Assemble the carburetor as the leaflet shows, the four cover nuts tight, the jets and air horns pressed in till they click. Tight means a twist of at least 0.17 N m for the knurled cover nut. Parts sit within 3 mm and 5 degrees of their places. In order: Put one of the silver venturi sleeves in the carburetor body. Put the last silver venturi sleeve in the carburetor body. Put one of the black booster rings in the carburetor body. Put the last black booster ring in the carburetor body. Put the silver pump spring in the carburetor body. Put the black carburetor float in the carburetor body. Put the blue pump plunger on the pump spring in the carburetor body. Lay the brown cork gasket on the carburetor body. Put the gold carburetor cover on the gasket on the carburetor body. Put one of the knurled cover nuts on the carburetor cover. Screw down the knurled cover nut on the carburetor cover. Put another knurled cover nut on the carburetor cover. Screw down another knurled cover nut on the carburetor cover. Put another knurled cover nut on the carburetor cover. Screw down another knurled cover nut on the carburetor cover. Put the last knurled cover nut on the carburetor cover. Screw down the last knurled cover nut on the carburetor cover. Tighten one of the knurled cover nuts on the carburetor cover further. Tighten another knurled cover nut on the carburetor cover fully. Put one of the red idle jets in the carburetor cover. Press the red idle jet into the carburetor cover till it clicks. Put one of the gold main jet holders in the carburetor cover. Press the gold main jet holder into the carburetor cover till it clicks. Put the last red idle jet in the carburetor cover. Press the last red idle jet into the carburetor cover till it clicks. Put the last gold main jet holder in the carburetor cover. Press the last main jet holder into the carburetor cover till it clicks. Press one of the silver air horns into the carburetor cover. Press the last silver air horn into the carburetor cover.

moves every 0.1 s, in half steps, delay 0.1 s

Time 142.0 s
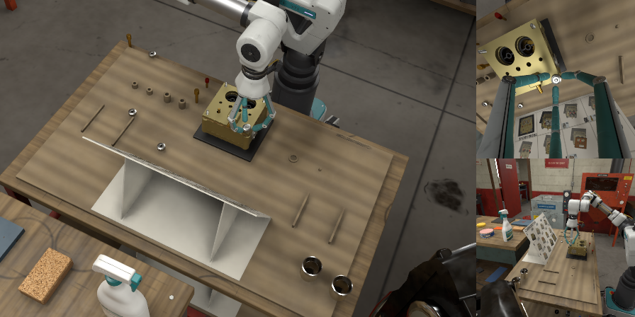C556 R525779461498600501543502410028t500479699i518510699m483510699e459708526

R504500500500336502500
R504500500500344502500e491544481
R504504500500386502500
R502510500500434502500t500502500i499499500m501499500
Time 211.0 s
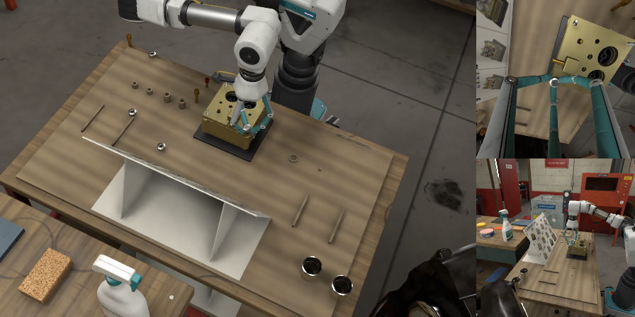C556 R524781463500600497555503583019t500484699i508510698m481504700e454728519

hold
hold
hold
hold
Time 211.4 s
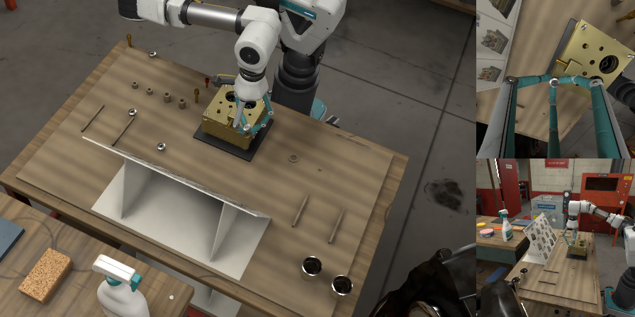C556 R523782463499600497548503588019t500484699i507510698m480504700e454727520

R500496504502500500500
hold
hold
R500496504500512502500t500515495i488487494m527492491
R502496504500526502500t500518494i484485492m531490489
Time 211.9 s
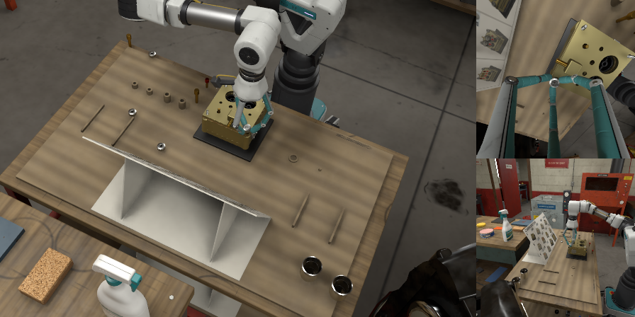C556 R523781463500600497548502588019t500484699i507510698m480504700e454727520

R502498504500536502500t500519493m531490488
R504498502500540500500e504486502
R504498502500542500500i483485491
R504498500500542500500
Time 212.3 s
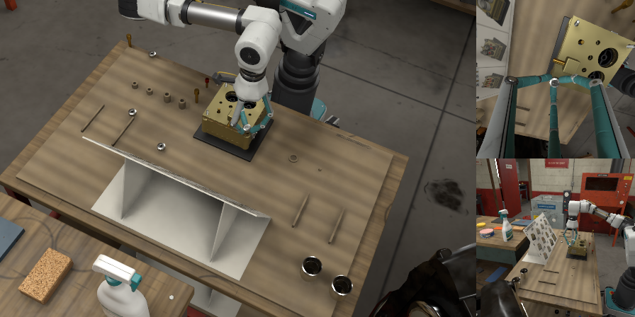C556 R524782463499600497563503578017t500485699i508509698m483505700e454725520

R504498500502542500500
R504498498502544500500
R506498498500542500500t500515495i483488492m525487490
R506498498500542500500t500517495i479488491m526484489
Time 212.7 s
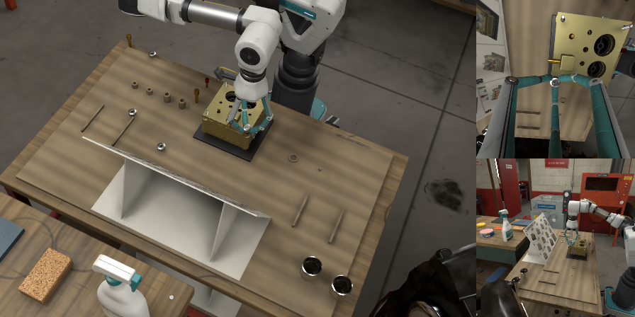C556 R524782463499600498579502562016t500486698i511507698m485508700e455724520

R506498498500542500500t500511497i484493494m517487493
R506500496500542500500t500513496i481493493m516485493
R506498496500542500500t500515495i477493491m517483491e504488502
R506498494500542500500t500517494i474493490m519481490
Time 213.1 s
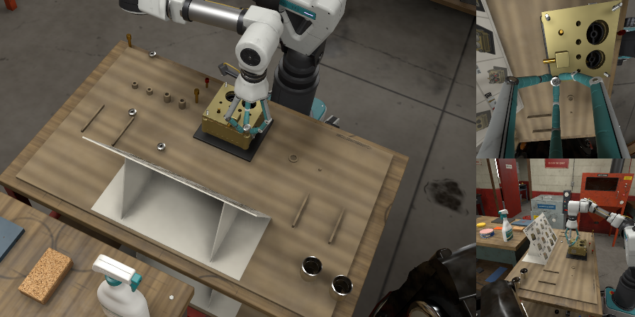C556 R525781463498600499591502542017t500486698i514506699m487509700e456722520

R504498494500542500500t500518494i472493489m519479490
R504498494500540500500i472495490m518478490
R504498494498530500500i472496490m518477490
hold
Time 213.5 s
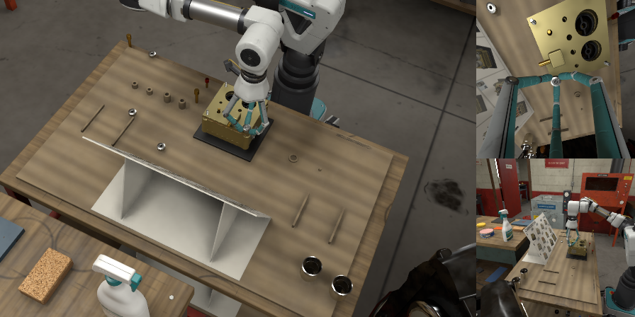C556 R525781462498600499598502522016t500487698i514505699m487507700e456720521

Rt501516494i470497489m520484490
hold
hold
Rt501516495i469498489
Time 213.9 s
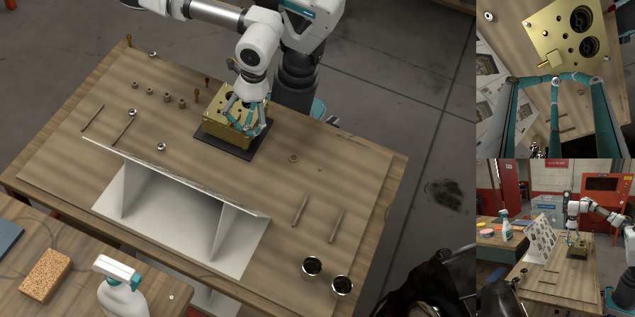C556 R525781462498600499599502517016t500487698i515506699m486505699e456720521

R506498496500502500500t501517494i468498488m521484490
R506498498500506500500t501518493i467497487m522484489
R506498500500512500500t501518493i466496487
R506498502498516500500t501517494
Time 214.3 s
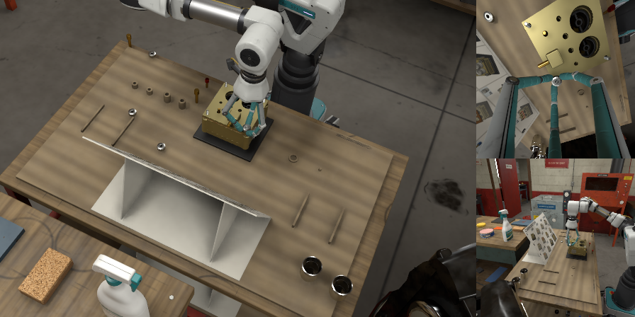C556 R525781462498600500599502515016t500488698i514508699m486504699e457720521

R506498502498520500500t501517494m523485490
R506498502498520500500t501517494m524487490
R506498504500520500500t502517494
Rt502517494m525487489e498492506
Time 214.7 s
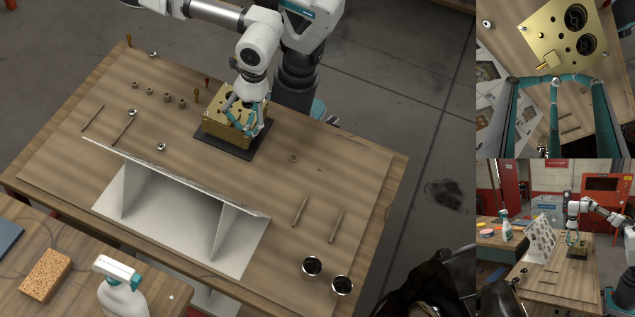C556 R525781463497600499600503506016t500488698i513509699m485504700e456719521

Rt502517494m526486489
Rt502517494m527486488
Rt502517494
Rt502516494i468496487
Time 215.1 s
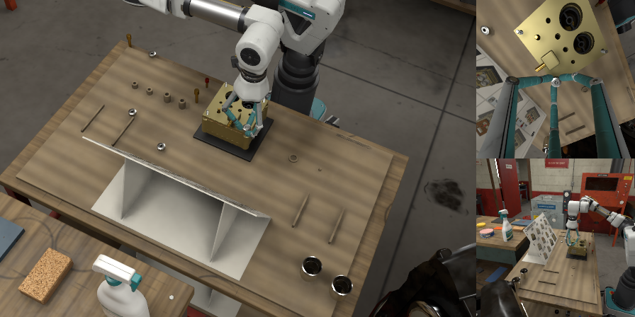C556 R525781463497600500600503501016t500488698i512508699m484504700e456718522

Rt502516494
Rt502516494m528487488
Rt502516494
R506498500500502500500t502517494i466494486m529486488
R506498500500506500500t502517494i465494485m530485487
R506498500500512500500t502517494
R506498500500516500500t502517494
